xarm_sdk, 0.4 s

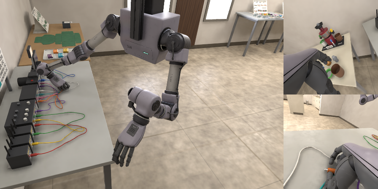R 242 -602 8, -32 -13 -94, -20 98 -6, 10, tips 15 29 109, 22 63 110, 5 44 74, -11 41 66, -27 38 60. L 521 322 263, 0 0 -100, -100 0 0, 96, tips 15 12 123, 26 -106 124, 5 -106 125, -16 -106 122, -40 -102 103. Base. Camera 906 663 897, -66 -49 -57, -63 77 6
right.set_servo_cartesian([242.0, -602.1, 7.8, -176.1, -19.8, -169.9])
right.set_gripper_position(85)
right.move_thumb(15.1, 28.9, 108.6)
right.move_index(22.4, 63.4, 109.8)
right.move_middle(5.0, 43.7, 74.1)
right.move_ring(-11.4, 40.5, 65.6)
right.move_little(-27.1, 37.7, 59.6)
left.set_servo_cartesian([521.1, 321.7, 262.8, 180.0, 0.0, -90.0])
left.set_gripper_position(850)
left.move_thumb(15.1, 12.0, 123.1)
left.move_index(25.9, -105.5, 124.4)
left.move_middle(5.0, -106.3, 125.3)
left.move_ring(-16.1, -106.3, 121.7)
left.move_little(-39.7, -102.1, 103.1)
base.move(0.0, 0.0, 0.0)

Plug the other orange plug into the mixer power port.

right.set_servo_cartesian([242.6, -601.7, 3.8, -176.0, -19.9, -169.9])
right.move_thumb(15.2, 28.9, 108.6)
right.move_index(22.2, 63.5, 109.8)
right.move_middle(5.0, 43.8, 73.7)
right.move_ring(-11.5, 40.5, 65.7)
right.move_little(-27.3, 37.7, 59.7)
left.set_servo_cartesian([521.2, 321.7, 262.8, 180.0, 0.0, -90.0])
left.move_thumb(15.0, 12.0, 123.1)
left.move_index(25.9, -105.4, 124.4)
left.move_middle(5.0, -106.2, 125.3)
left.move_little(-39.7, -102.0, 103.2)
base.move(-0.1, 0.0, 0.0)
